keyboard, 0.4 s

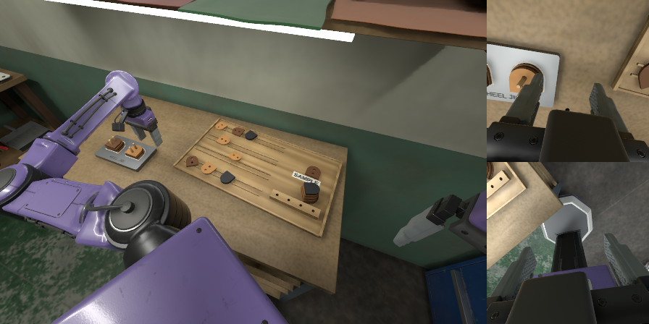R 254 269 51, 0 100 0, 64 0 -77, 94. L -342 505 520, -1 100 1, 92 1 -39, 65. Base. Head 50 51. Camera 597, 0 78 63, 100 0 0

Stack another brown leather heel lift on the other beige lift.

L> d118 r1 s21 e1
